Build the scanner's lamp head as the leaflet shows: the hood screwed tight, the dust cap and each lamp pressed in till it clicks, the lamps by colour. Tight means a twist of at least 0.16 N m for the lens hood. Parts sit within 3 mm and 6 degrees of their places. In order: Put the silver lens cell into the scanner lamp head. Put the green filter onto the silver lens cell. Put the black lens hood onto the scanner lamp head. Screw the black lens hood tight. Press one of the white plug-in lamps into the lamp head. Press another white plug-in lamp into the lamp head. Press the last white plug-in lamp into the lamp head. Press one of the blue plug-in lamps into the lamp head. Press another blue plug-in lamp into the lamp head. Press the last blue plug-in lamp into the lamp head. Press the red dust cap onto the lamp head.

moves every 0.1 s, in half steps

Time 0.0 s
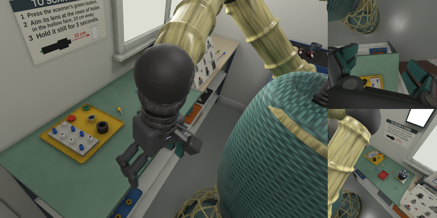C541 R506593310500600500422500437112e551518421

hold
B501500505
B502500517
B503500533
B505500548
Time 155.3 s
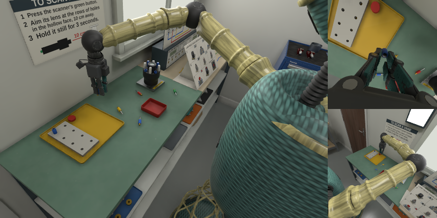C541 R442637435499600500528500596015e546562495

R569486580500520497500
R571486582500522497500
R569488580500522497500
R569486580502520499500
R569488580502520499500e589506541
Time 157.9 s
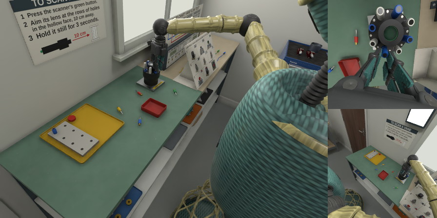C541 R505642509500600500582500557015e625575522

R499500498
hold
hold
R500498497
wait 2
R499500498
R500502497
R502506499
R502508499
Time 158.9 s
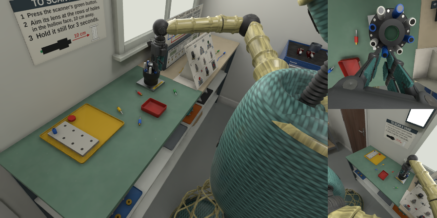C541 R505643509500600500582500557015e625575522

R500508497
R500508497
R500512497
R500514497
R500516497
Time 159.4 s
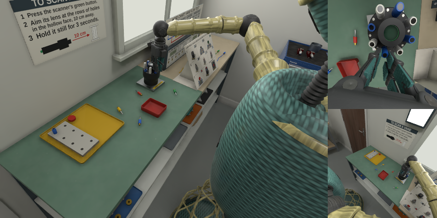C541 R506645509500600501582500557015e625576522

R499516498
R499518498
R499522498
R499522498
R500516497
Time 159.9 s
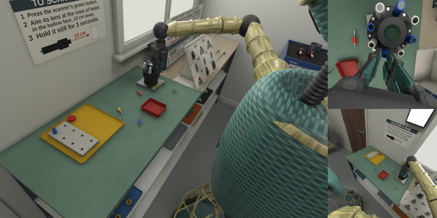C541 R506646509499600501582500557015e625576522

hold
hold
R500508497
R500502497
R500500497
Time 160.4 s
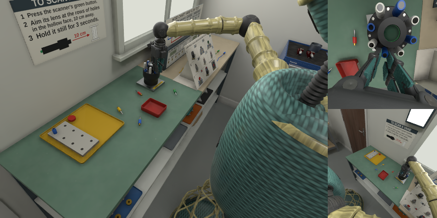C541 R506646509500600500582500557015e625576522

R499496496
hold
hold
R500498497
hold
R500498497500500500500
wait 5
R500498497500500500510
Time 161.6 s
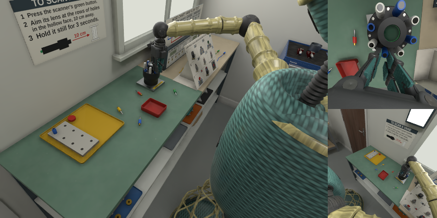C541 R506646509500600500582500557015e625576522

R500498497500500500506
hold
hold
hold
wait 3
R499480498
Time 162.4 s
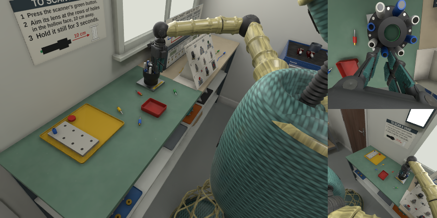C541 R506646509500600500582500557022e625576522

R499458498500502500500
R494438492500504500500
R486432483499508498500
R460446461500512500500
R435468437500514500508
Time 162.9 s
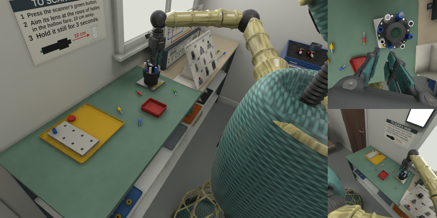C541 R500631503499600500586501551022e621570521

R423490423502516499500e411472491
R421502420502516499500
R422508422500516500500
R422506422498516501500
R423508421498516501500
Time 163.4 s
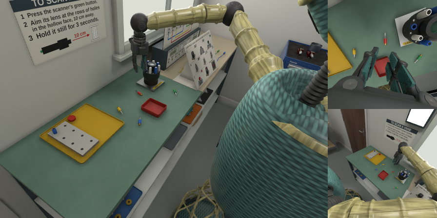C541 R478632482501600500593500537030e595562517

R422508419501516502500e407486473
R421508420501516502500e406488469
R421508420498516501500e405490464
R421508420498516501500e407492460
R422508422501516502500e409492456
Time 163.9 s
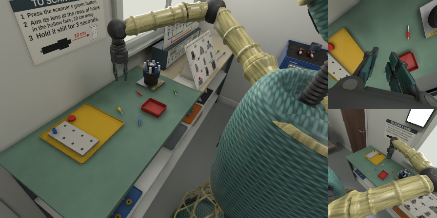C541 R459634462501600500597499524030e569558507

R422508422501516502500e411494452
R421508420500516503500e412496448
R422506422500516503500e415498445
R422506422498516501500e414500441
R422508422500516500500e416504437
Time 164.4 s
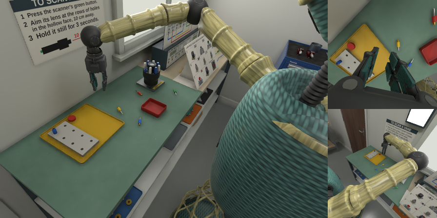C541 R435636439501600500600499507030e544557492

R420508423501516502500
R419506422500516503500
R422506422500516503500
R422508422501516502500
R422508422501516502500
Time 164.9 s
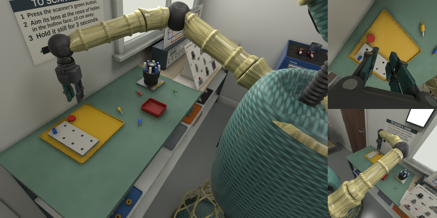C541 R414639417501600500600499492030e522560471

R420508423501516502500
R422512425500516503500
R426524427500516503500
R431540433501516502500
R446560448501516502500
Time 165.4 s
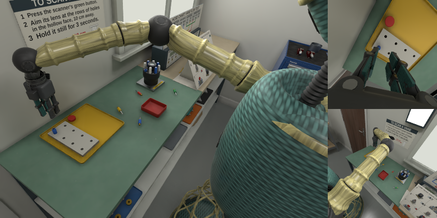C541 R394646397501600500597499477030e504568446

R465574467501516504500
R481572487501514504500
R494558499500510503500
R500540503
R501526502
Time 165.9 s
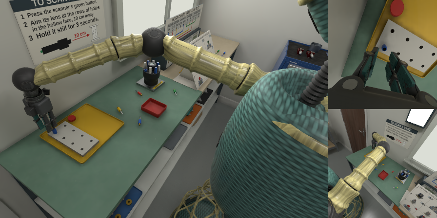C541 R390662394500600500595500468030e499578440

R500512500
hold
hold
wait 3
R501498502
hold
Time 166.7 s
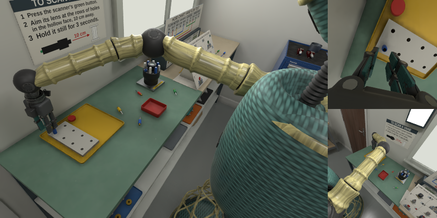C541 R390662394500600500595500468030e499579440

R501500502
hold
hold
R502514499
R500530497
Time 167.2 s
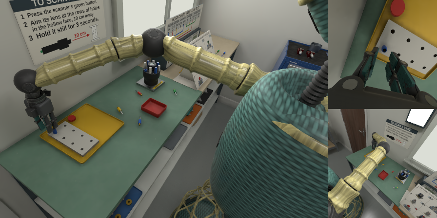C541 R391663394500600500595500468030e499579440

R500540497
R500540497
R502530499
R501516502
R501506502
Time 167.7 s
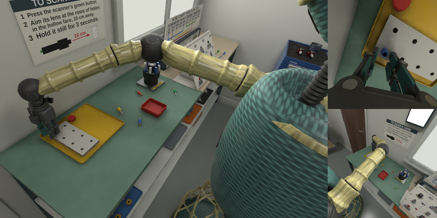C541 R391672394500600500595500468030e498584439

hold
hold
R500500500502500499470
hold
R500500497500500500500
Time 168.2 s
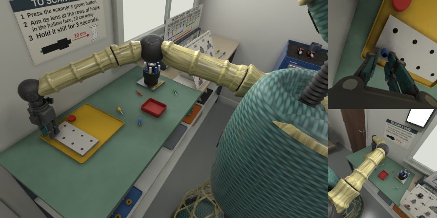C541 R391673394500600500595500468016e498584439

hold
R500498500
hold
hold
hold
R500486500
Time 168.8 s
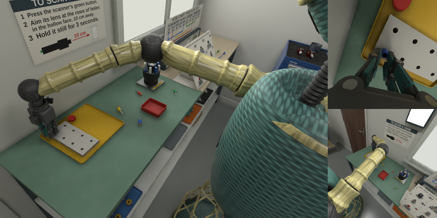C541 R391672394500600500595500468015e498584439

R500472500
R500452500
R503438500
R504420505500502500500
R509408511500504500500
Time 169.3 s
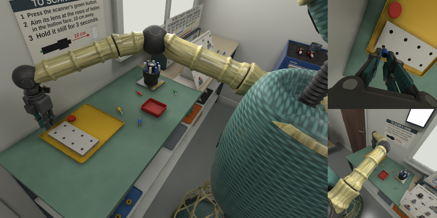C541 R391656394499600500595501467015e500576441

R523410528499506498500
R538422549499506498500e537452557
R554444567499506498500e548458577
R563466578499506498500e555464584
R566480583499506498500e560468585
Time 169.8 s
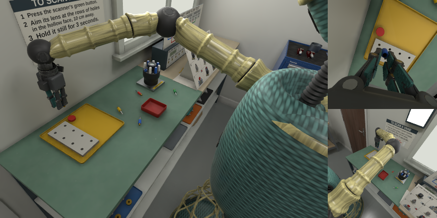C541 R404640410499600500593501462015e511562457

R566486583500506497500e561476579
R566488583500506497500e564480577
R566488583502506499500e567482574
R568488584500506500500
R568490584499506498500
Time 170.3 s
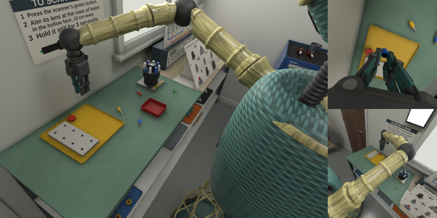C541 R422636433499600500590501457015e529556478

R566488586500506497500
R566488583500506497500
R566488583500506497500
R568486584500506497500
R568488584500506500500
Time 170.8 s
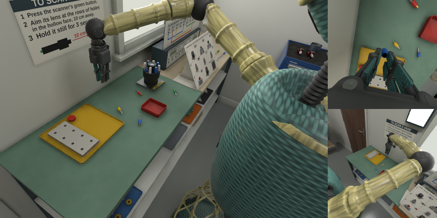C541 R440633456500600500588500452015e550553494

R568488584500506500500e582500551
R566488583500506497500e578506547
R565488581500506497500e576504541
R565486581502506499500e578502537
R565484581500508500500
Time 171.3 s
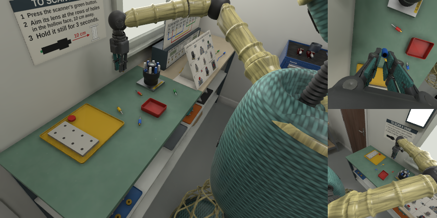C541 R458629479499600500585501447015e572553507

R568486581499508498500
R566486583500506497500
R565488581502506499500
R564488580502506499500e575516524
R567494580500506500500
